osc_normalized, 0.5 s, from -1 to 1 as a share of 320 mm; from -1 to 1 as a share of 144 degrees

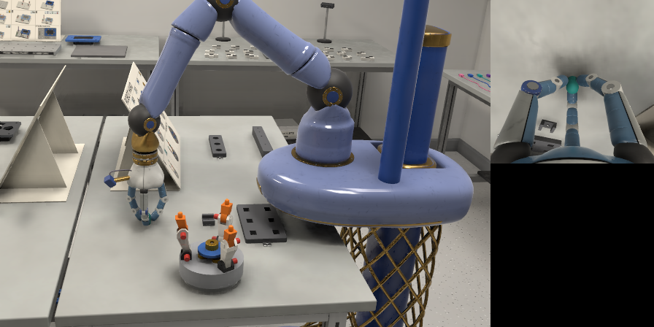R 506 41 840, 0 0 -100, -10 -100 0, 17, tips 0 -16 147, 15 8 147, -15 8 147. Base. Camera 470 1318 1526, -15 -91 -39, -99 14 4

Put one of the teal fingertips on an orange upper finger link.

[-0.002, 0.007, 0.091, 0.000, 0.000, 0.000, 1.00, 0.000, 0.044, -0.019, -0.050, -0.030, -0.029, 0.050, -0.028, -0.029, 0.000, 0.000, 0.000]
